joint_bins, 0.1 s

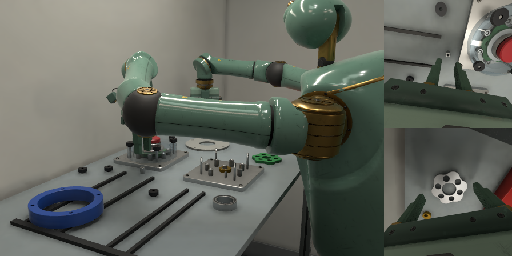R joints 116 42 -93 51 -126 116 -149, 676 -412 864, 0 0 -100, -87 -49 0, 104. L joints 113 28 -81 86 138 -126 98, 594 137 893, -1 0 -100, -9 -100 0, 28. Torso joints 146. Base. Camera 5 981 1195, 45 -86 -24, -89 -46 0

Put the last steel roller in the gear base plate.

128 128 128 128 128 128 128 241 123 128 128 129 121 132 126 65 128 128 128 128
